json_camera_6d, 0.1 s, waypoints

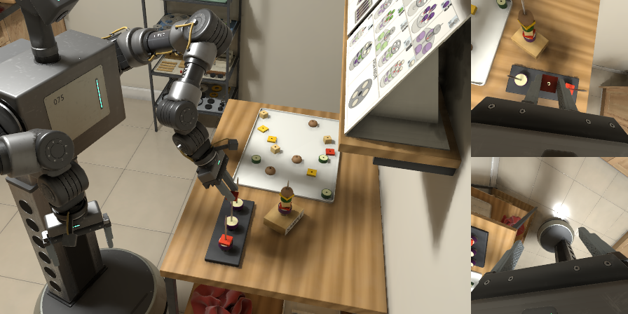R -346 212 1036, -3 77 63, -89 27 -36, 110. L -11 99 1286, 51 73 45, -21 62 -76, 31. Base. Camera 1053, 3 -77 -63
{"right": {"position": [-0.346, 0.212, 1.036], "rotation": [0.447, 0.577, -0.684, -0.894, 0.265, -0.361], "gripper": 0.110}, "left": {"position": [-0.011, 0.099, 1.286], "rotation": [0.834, -0.293, -0.468, -0.208, 0.618, -0.758], "gripper": 0.031}, "base": [0.000, 0.000, 0.000]}

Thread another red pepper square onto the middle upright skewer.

{"right": {"position": [-0.346, 0.212, 1.036], "rotation": [0.449, 0.576, -0.684, -0.893, 0.265, -0.363], "gripper": 0.110}, "left": {"position": [-0.012, 0.124, 1.306], "rotation": [0.834, -0.293, -0.468, -0.208, 0.618, -0.758], "gripper": 0.000}, "base": [0.000, 0.000, 0.001]}
